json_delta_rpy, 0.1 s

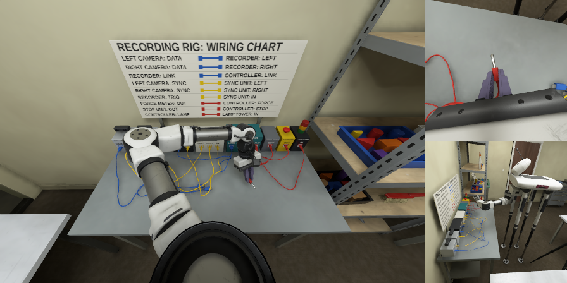R 581 -166 96, -37 -18 -91, -44 90 0, 12. Base. Head 0 46. Camera 251 0 673, 70 0 -72, 0 -100 0

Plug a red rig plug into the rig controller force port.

{"arm": {"position": {"x": 7.6, "y": 0.1, "z": 1.5}, "rotation": {"roll": 0.0, "pitch": 0.2, "yaw": 6.8}, "grip": 0.00}}
